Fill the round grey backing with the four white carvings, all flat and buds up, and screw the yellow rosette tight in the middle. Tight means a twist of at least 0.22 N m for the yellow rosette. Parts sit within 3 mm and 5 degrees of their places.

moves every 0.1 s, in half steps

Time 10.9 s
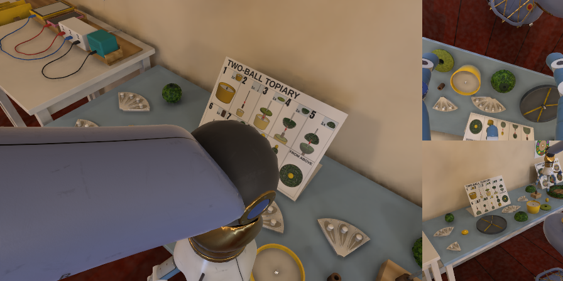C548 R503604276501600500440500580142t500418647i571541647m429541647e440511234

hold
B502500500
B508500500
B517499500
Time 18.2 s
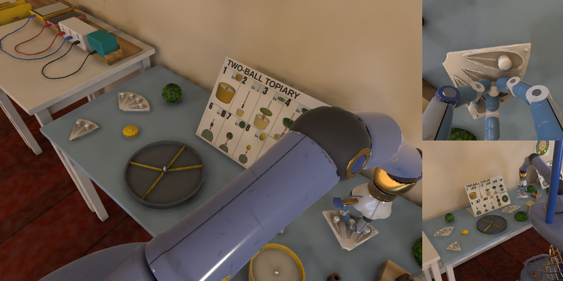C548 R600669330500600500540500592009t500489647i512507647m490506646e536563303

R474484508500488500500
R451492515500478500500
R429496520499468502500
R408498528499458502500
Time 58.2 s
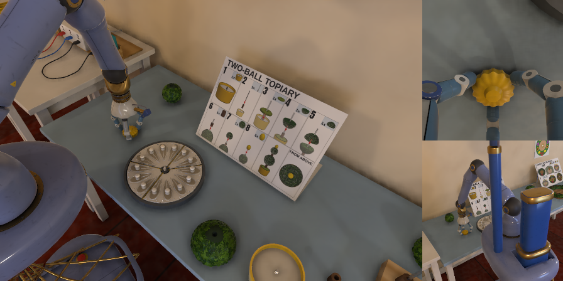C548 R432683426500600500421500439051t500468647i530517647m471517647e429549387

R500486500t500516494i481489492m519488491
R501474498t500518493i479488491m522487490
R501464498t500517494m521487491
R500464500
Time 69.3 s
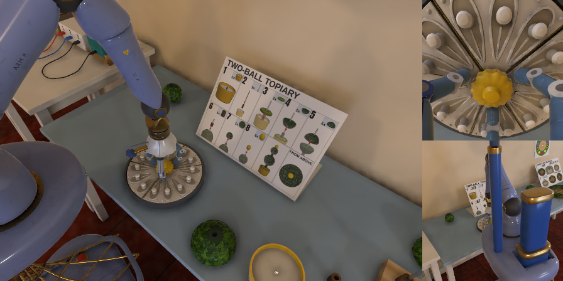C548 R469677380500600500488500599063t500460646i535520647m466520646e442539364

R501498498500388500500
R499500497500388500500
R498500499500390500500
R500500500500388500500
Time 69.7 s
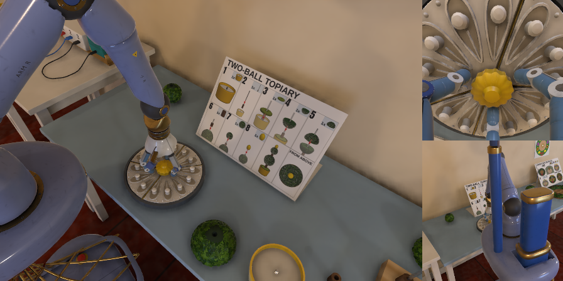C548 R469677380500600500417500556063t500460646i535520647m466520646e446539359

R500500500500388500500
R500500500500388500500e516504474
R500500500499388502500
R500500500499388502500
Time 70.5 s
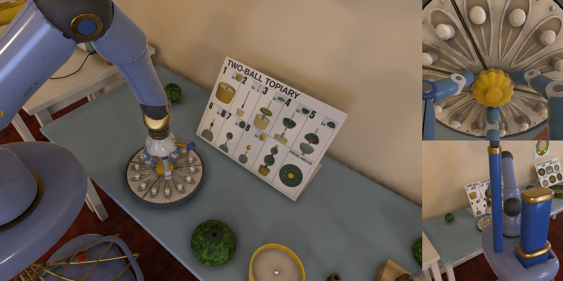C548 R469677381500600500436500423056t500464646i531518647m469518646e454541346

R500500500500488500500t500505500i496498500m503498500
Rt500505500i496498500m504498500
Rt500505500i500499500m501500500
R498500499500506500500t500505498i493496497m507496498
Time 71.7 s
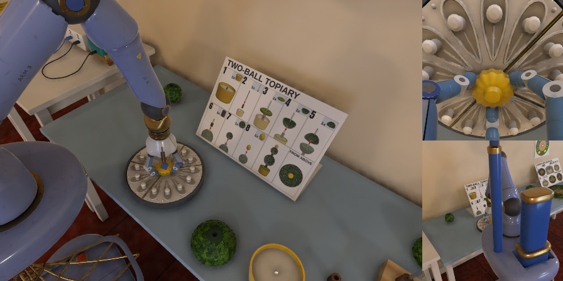C548 R469677380500600500409500541048t500468646i528516646m472515646e448539356

R500498500500612500500
R500498500500612500500
R499500502500612500500
R499500502498614499500
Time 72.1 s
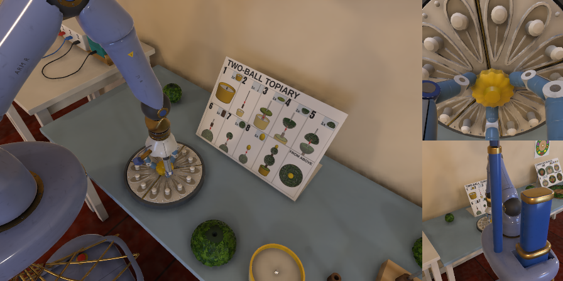C548 R469677380500600500471500596048t500469646i528516646m472515646e444539361

R500498500498612499500
R500500500500612500500
R500500500500614500500
R499498502500612500500e477504531
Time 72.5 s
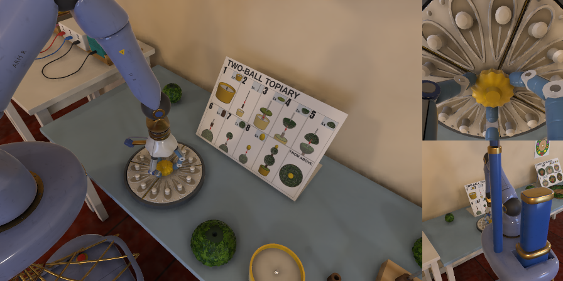C548 R469677380500600500553500585048t500468646i528516646m472515646e440539367

R499500502500610500500
R500500500500612500500
R500500500500612500500
R500500500500612500500
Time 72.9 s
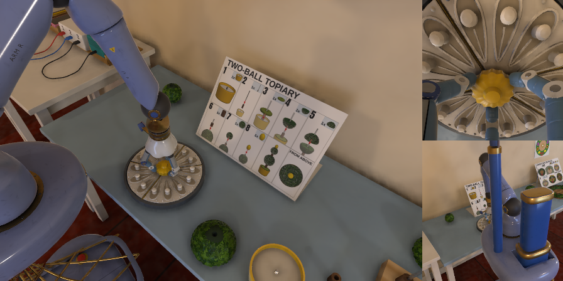C548 R469677380500600500599500517048t500469646i528516646m472515646e435540373

R500500500499612502500e472512538
R500500500499614502500
R500500500500614500500
R500500500500612500500
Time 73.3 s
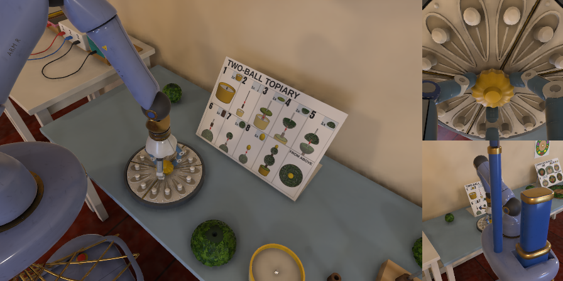C548 R469677380500600500577500436048t500469646i528516646m472515646e430543381

R500500500500612500500
R500500500499612502500
R500500500499612502500e473522536
R502500501499612502500
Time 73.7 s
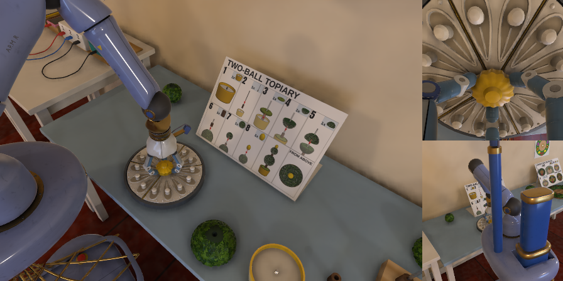C548 R469677380500600500504500400048t500469646i528516646m472516646e424547387

R500500500498614499500i481489492
R500500500498614499500
R500500500499612502500
R501500498501608503500t500512496i485491495m515492494e484522521
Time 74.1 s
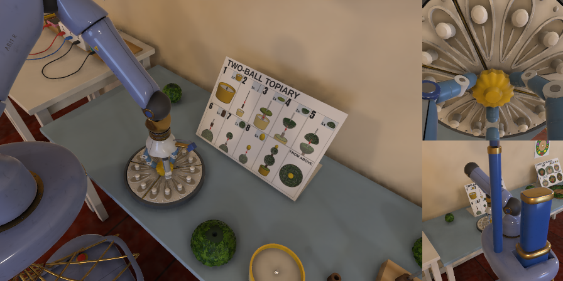C548 R470677380500600500427500431048t500469646i528516646m472516646e420551393

R501500498500592500500t500504499i495497499m505497499
R500500500500570500500t500499500i501500500m499500500
R501500498500538500500t500499500i501501500m499500500
Rt500498500i501501500m499501500
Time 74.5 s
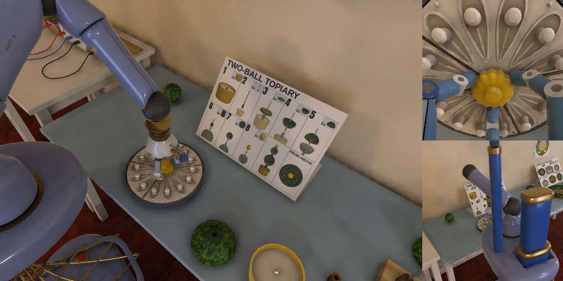C548 R470677379500600500405500468052t500467646i530517646m470517646e417554395

R500500500500502500500t500498500i501501500m499501500
Rt500495500i504502500m496502500
Rt500495500i504502500m495502500
Ri503502500m497502500
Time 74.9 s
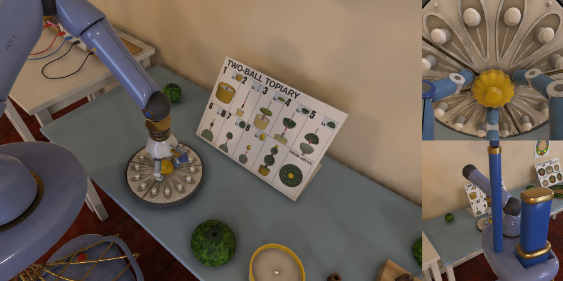C548 R470677379500600500405500468061t500462646i533519646m466519646e417554395

R500500500500496500500
R500500500500476500500
R500500500500450500500
R500500500500420500500
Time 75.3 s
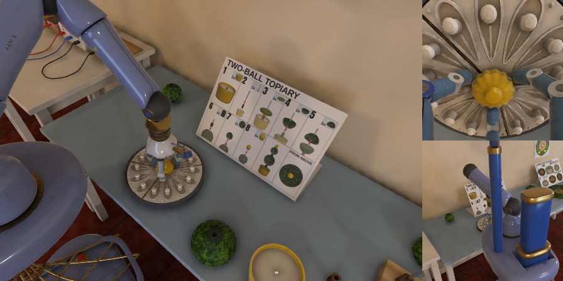C548 R470677379500600500417500445062t500461646i534520646m466520646e418553394

R500498500501400498500e514484484
R500498500501390498500
R498500499500386500500
R500500500500386500500
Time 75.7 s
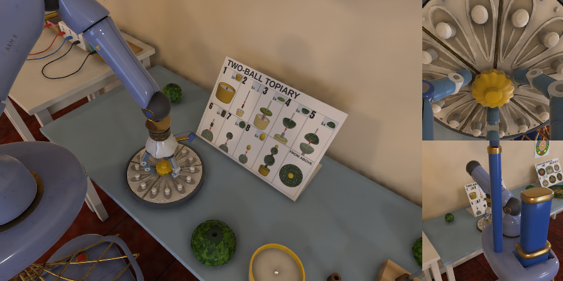C548 R470677380500600500485500401062t500461646i534520646m466520646e422549390

R500498500501386498500
R500498500501386498500
R500500500500386500500e521484472
R500500500500388500500
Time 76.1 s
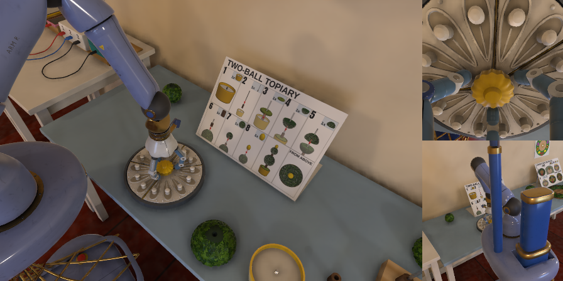C548 R469677380501600500564499424062t500461646i534520646m466520646e427545384

R500498500502388501500
R500498500502388501500
R500500500500386500500
R500500500500388500500
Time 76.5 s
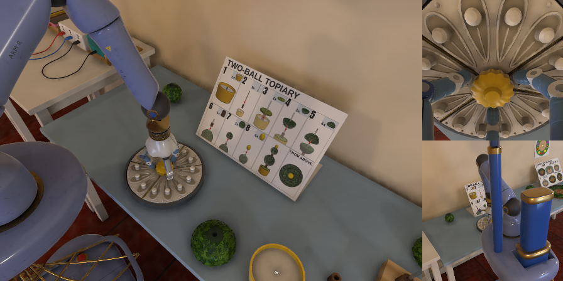C548 R469677380500600500600500498062t500461646i534520646m466520646e433542377

R500498500500388500500
R500498500500386500500
R498500499500388500500
R498500499500388500500e518496475
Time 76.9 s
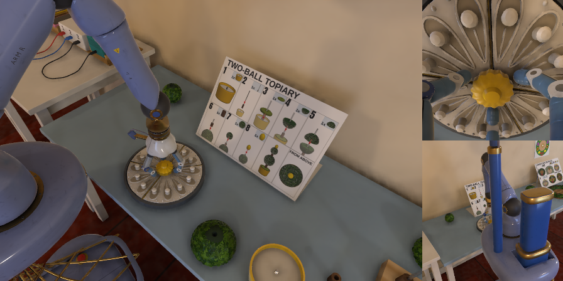C548 R469677380501600500567500574062t500461646i534520646m466520646e438540370

R500500500500390500500
R500500500500388500500
R501500498500388500500
R500498500500388500500
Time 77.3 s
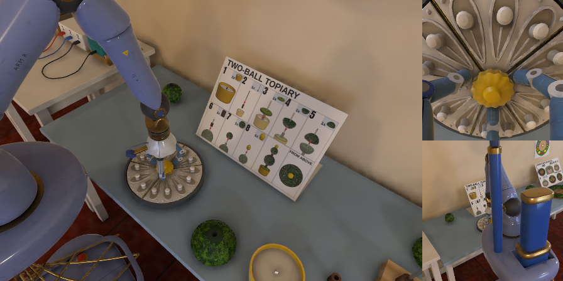C548 R469677380501600500488500599062t500461646i534520646m466520646e442539365

R500498500499388502500
R500500500499388502500
R500500500500388500500
R500500500500388500500e514502478
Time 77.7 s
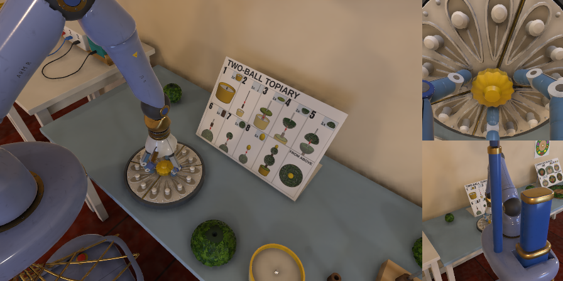C548 R469677380500600500417500556062t500461646i534520646m466520646e446539359

R501500498500388500500
R501500498500388500500
R500500500500386500500
R500500500500388500500
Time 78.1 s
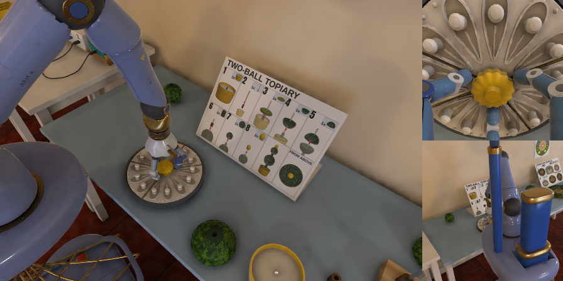C548 R469677381501600500403501474062t500461646i534520646m466520646e450540353

R500500500499392502500t500502500i498499500m502498500e518506471
R500500500499410502500t500504500i496498500m504497500
R500500500500432500500t500504500
R500498500502462501500t500504500i496498500m504498500
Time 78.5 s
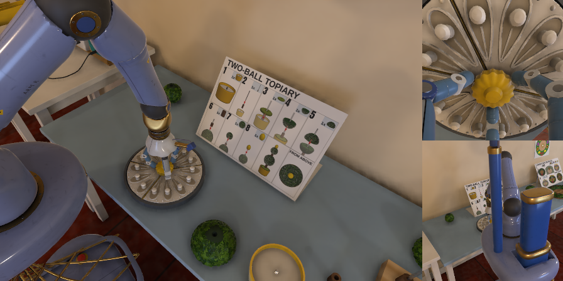C548 R469677381500600500436500424055t500465646i530518646m470517646e453541348

Rt500504500i496498500m504498500
R500500500t500504500i496498500m504498500
Rt500504500i501500500m500501500
R500500500500504500500t500503499i495497498m505497498
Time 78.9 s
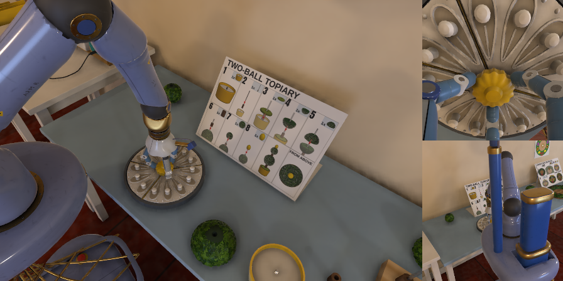C548 R469677381500600500437500423051t500468647i530517647m471517647e454542347

R500500500500524500500t500509497i487492495m513492495
R498500499500550500500t500515495i479488492m521488492
R498500499500580500500t500516494i479488491m521488491
R501500498500600500500i479489492
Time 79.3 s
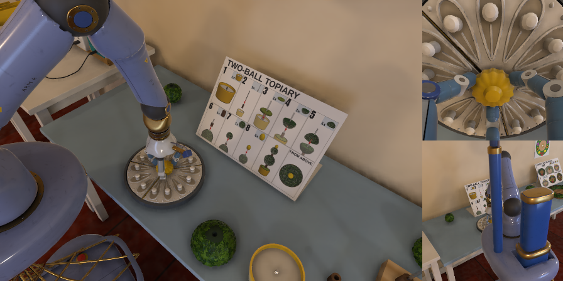C548 R469677381500600500409500458048t500468646i528515646m473516646e452541349

R501500498498612499500i479490492m519489492
R500500500498614499500
R498500499500612500500i479490492
R498498499500612500500
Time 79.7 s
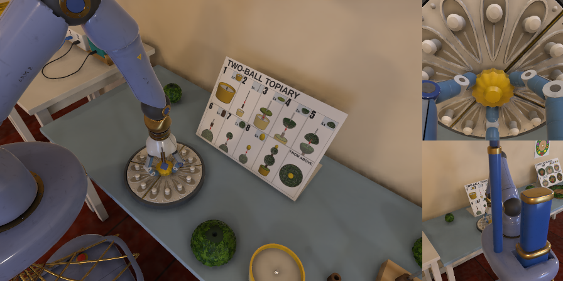C548 R469677380500600500409500541048t500469646i528516646m472515646e448540356

R498500499500612500500e478496534
R498500499500612500500
R500500500500612500500
R500500500500612500500
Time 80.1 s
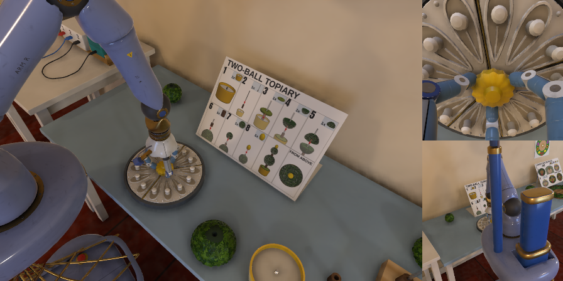C548 R469677380500600501471500596048t500469646i528516646m472515646e444539362

R499500502500612500500
R499500502499612502500
R499500502499612502500
R499500502500612500500
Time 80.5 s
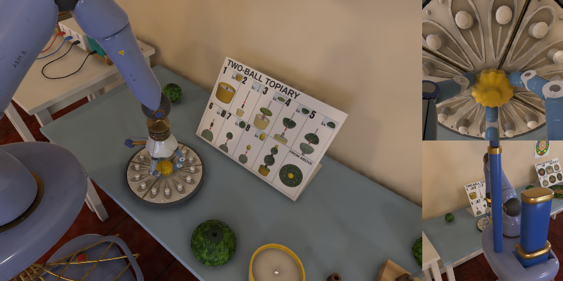C548 R469677380500600500552500585048t500468646i528516646m472515646e440540367

R500500500500612500500
R500500500500614500500e474506537
R499500502499612502500
R499500502499610502500
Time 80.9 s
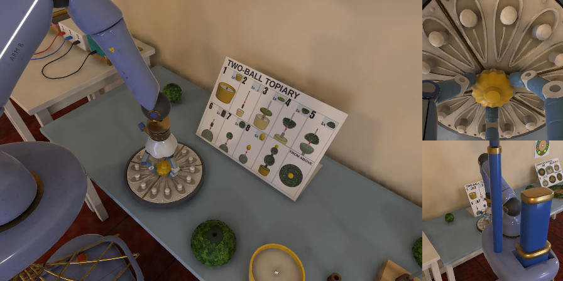C548 R469677380500600500599500516048t500469646i527516646m472515646e435541374

R500500500500612500500
R500500500500612500500
R502500501499612502500
R502500501499612502500
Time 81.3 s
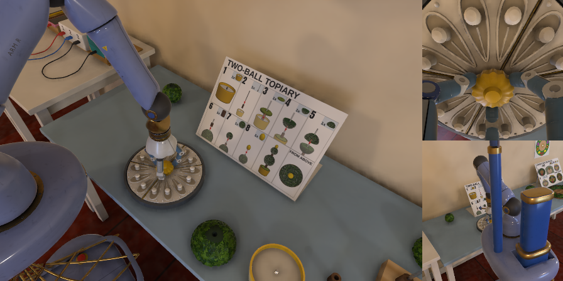C548 R469677380500600500578500437048t500469646i527516646m472515646e430543381

R500500500498614499500
R500500500500614500500i480490492m521490491
R500500500500614500500e474522532
R502500501499614502500
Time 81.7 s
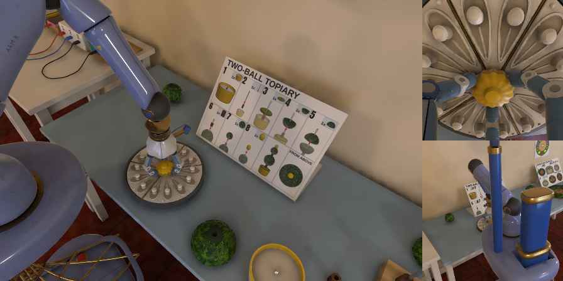C548 R469677380500600500503500400048t500469646i527516646m472516646e424547388

R502500501499612502500
R501500498500612500500
R501500498500612500500e478522525
R501500498499610502500t500511496i485492494m517492494
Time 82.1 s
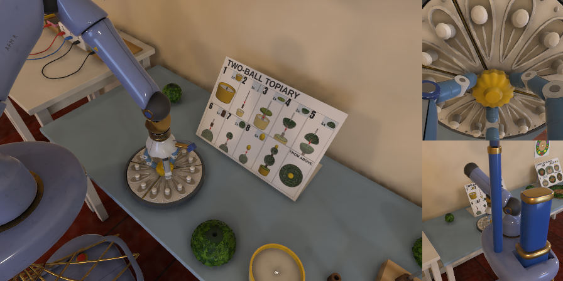C548 R470677380500600500427500431048t500469646i527516646m472516646e419552393

R501500498499592502500t500504499i495497499m506497499
R500500500500568500500t500499500i500501500m499500500
R501500498500538500500t500499500i500501500m499500500
Rt500498500i501501500m499500500
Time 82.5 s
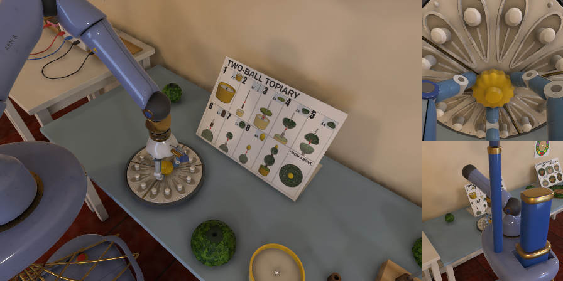C548 R470677379500600500405500468052t500467646i529517646m470517647e417554396

Rt500498500i502501500m499501500
Rt500495500i504502500m496502500
Rt500495500i504502500m496503499
Rm497502499
